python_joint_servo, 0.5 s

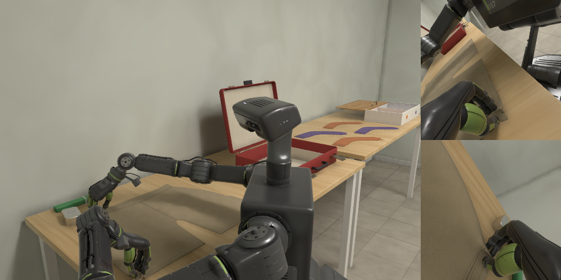R joints 79 27 -61 49 81 -61 -52, 708 -209 18, 30 -16 -94, 49 87 1, 10, tips 15 34 125, 21 63 127, 4 54 126, -12 52 122, -28 56 110. L joints 75 40 -67 100 114 -86 -60, 395 100 16, -1 0 -100, 50 86 -1, 8, tips 15 -35 125, 21 -58 125, 4 -58 126, -12 -54 122, -28 -57 109. Torso joints 224. Base. Camera -20 857 628, 24 -93 -26, -97 -25 -2
right.servo_j([1.382, 0.466, -1.065, 0.853, 1.415, -1.072, -0.909])
right.gripper.move(0.010)
right.move_thumb(0.015, 0.034, 0.125)
right.move_index(0.021, 0.063, 0.127)
right.move_middle(0.004, 0.054, 0.126)
right.move_ring(-0.012, 0.052, 0.122)
right.move_little(-0.028, 0.056, 0.110)
left.servo_j([1.303, 0.701, -1.175, 1.748, 1.982, -1.509, -1.055])
left.gripper.move(0.008)
left.move_thumb(0.015, -0.035, 0.125)
left.move_index(0.021, -0.058, 0.125)
left.move_middle(0.004, -0.058, 0.126)
left.move_ring(-0.012, -0.054, 0.122)
left.move_little(-0.028, -0.057, 0.109)
torso.move(0.224)
base.move(0.000, 0.000, 0.000)

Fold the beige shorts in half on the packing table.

right.servo_j([1.377, 0.467, -1.070, 0.845, 1.411, -1.077, -0.916])
right.gripper.move(0.000)
right.move_thumb(0.015, 0.041, 0.125)
right.move_index(0.021, 0.047, 0.125)
right.move_middle(0.004, 0.046, 0.125)
right.move_ring(-0.012, 0.047, 0.121)
right.move_little(-0.027, 0.049, 0.110)
left.servo_j([1.302, 0.694, -1.178, 1.744, 1.976, -1.508, -1.052])
left.gripper.move(0.000)
left.move_thumb(0.015, -0.042, 0.125)
left.move_index(0.021, -0.048, 0.125)
left.move_middle(0.004, -0.047, 0.125)
left.move_ring(-0.013, -0.047, 0.121)
left.move_little(-0.028, -0.049, 0.109)
